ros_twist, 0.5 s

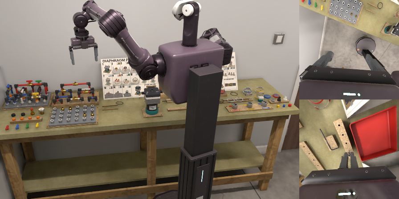R 565 -227 86, 1 0 -100, 86 -51 0, 7. L 314 466 497, 0 0 -100, 0 -100 0, 110. Base. Camera -1135 756 1064, 80 -36 -49, -41 -91 0

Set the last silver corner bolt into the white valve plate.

right_twist: {linear: {x: 0.000, y: 0.000, z: 0.051}, angular: {x: 0.00, y: 0.00, z: 0.00}}
right_gripper: {position: 0.000}
left_twist: {linear: {x: 0.000, y: 0.000, z: 0.000}, angular: {x: 0.00, y: 0.00, z: 0.00}}
left_gripper: {position: 0.110}
cmd_vel: {linear: {x: 0.000, y: 0.000}, angular: {z: 0.000}}
